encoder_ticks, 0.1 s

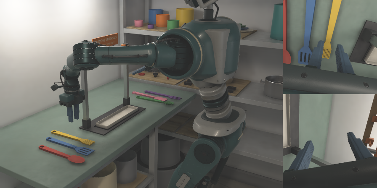R joints 76 29 -88 138 18 -95 -17, 419 -26 283, 83 23 -51, 42 36 83, 70. L joints 95 46 -119 86 95 -64 -140, 506 288 106, 1 0 -100, 2 -100 0, 26. Torso joints 438. Base. Camera -462 1265 694, 50 -80 -33, -84 -54 0
2911,2383,1042,3622,2255,964,1853,70,3125,2575,694,3031,3127,1321,451,26,438,0,0,2048

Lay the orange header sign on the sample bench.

2938,2283,1048,3604,2186,851,1914,70,3131,2577,695,3034,3130,1314,451,26,438,0,0,2048
